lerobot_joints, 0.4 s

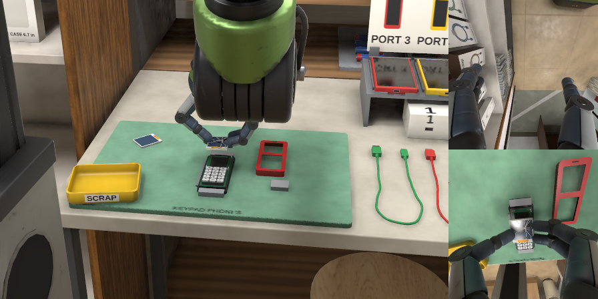R joints -7 12 78 39 -88 92, 530 -101 55, 0 -2 -100, 8 -100 2, 24, tips 0 -21 129, 12 20 130, -12 20 131. L joints 41 32 52 -27 -114 -45, 442 594 84, 0 0 -100, -100 0 0, 126, tips 0 75 145, 12 -74 147, -12 -74 147. Torso joints 736. Camera -428 -323 570, 86 19 -47, 21 -98 -1
{"right_j1.pos": -6.6, "right_j2.pos": 11.7, "right_j3.pos": 78.2, "right_j4.pos": 38.8, "right_j5.pos": -88.5, "right_j6.pos": 91.8, "right_grip.pos": 19, "right_thumb_x.pos": 0.0, "right_thumb_y.pos": -20.8, "right_thumb_z.pos": 128.9, "right_index_x.pos": 11.5, "right_index_y.pos": 20.4, "right_index_z.pos": 130.5, "right_middle_x.pos": -11.5, "right_middle_y.pos": 20.5, "right_middle_z.pos": 130.6, "left_j1.pos": 40.8, "left_j2.pos": 32.4, "left_j3.pos": 51.8, "left_j4.pos": -27.3, "left_j5.pos": -114.0, "left_j6.pos": -45.4, "left_grip.pos": 100, "left_thumb_x.pos": 0.0, "left_thumb_y.pos": 75.2, "left_thumb_z.pos": 145.4, "left_index_x.pos": 11.5, "left_index_y.pos": -74.1, "left_index_z.pos": 146.5, "left_middle_x.pos": -11.5, "left_middle_y.pos": -74.1, "left_middle_z.pos": 146.5, "t1.pos": 736.1}

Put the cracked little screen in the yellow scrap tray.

{"right_j1.pos": -14.8, "right_j2.pos": 7.1, "right_j3.pos": 84.3, "right_j4.pos": 37.5, "right_j5.pos": -81.9, "right_j6.pos": 102.2, "right_grip.pos": 7, "right_thumb_x.pos": 0.0, "right_thumb_y.pos": -13.8, "right_thumb_z.pos": 125.1, "right_index_x.pos": 11.5, "right_index_y.pos": 15.0, "right_index_z.pos": 128.5, "right_middle_x.pos": -11.5, "right_middle_y.pos": 15.1, "right_middle_z.pos": 128.5, "left_j1.pos": 40.9, "left_j2.pos": 32.4, "left_j3.pos": 51.8, "left_j4.pos": -27.3, "left_j5.pos": -114.0, "left_j6.pos": -45.4, "left_grip.pos": 100, "left_thumb_x.pos": 0.0, "left_thumb_y.pos": 75.2, "left_thumb_z.pos": 145.4, "left_index_x.pos": 11.5, "left_index_y.pos": -74.1, "left_index_z.pos": 146.5, "left_middle_x.pos": -11.5, "left_middle_y.pos": -74.1, "left_middle_z.pos": 146.5, "t1.pos": 736.1}
